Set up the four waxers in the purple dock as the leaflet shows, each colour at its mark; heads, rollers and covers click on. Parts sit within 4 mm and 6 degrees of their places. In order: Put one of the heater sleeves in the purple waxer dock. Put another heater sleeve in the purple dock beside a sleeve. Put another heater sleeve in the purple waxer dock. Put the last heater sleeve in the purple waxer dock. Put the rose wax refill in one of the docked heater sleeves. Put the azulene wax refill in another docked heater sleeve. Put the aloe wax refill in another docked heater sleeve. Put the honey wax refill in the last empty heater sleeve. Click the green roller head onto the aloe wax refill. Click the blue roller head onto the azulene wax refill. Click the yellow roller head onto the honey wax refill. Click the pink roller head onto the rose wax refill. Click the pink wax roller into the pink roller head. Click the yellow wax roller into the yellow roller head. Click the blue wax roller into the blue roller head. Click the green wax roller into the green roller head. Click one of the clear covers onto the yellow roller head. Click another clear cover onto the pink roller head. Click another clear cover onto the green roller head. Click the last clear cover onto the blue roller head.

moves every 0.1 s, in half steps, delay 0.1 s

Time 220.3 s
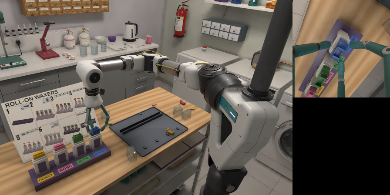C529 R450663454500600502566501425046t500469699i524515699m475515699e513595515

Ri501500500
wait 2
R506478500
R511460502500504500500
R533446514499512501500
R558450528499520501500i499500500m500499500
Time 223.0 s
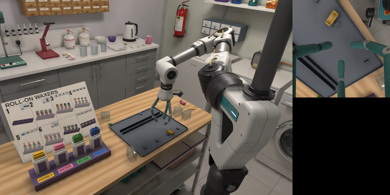C529 R536673495499600501454500411044t500472699i525514699m475514699e609562529

R555550523500516497500
R539546514
R520534507500504500500
R511524502
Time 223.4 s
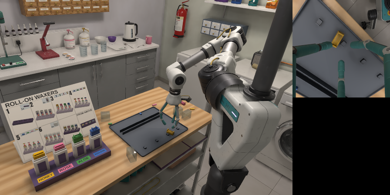C529 R548682500500600500444500417044t500472699i525514699m475514699e617560525

R504514498
R501508499
hold
hold
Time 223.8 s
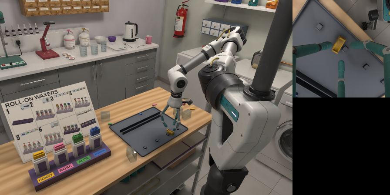C529 R549686500500600500443500418044t500472699i525514699m475514699e617561525

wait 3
R498498496
R496498496
hold
hold
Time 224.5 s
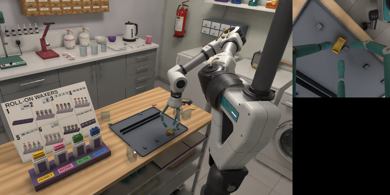C529 R549686500500600501443500418044t500472699i525514699m475514699e616561525

hold
hold
R500502497t500502499i497498499m503498499
R497504497t500508498i489494497m510494497
R496506499t500503499i496498499m504498499
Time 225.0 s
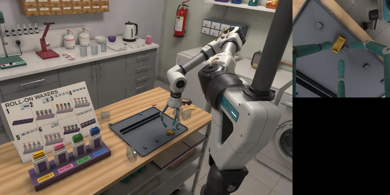C529 R549686500500600501443500418041t500473699i523513699m477513699e616561525

R494508500t500498501i503502501m497502501
R497508500499502499500
R497508500
R497508500
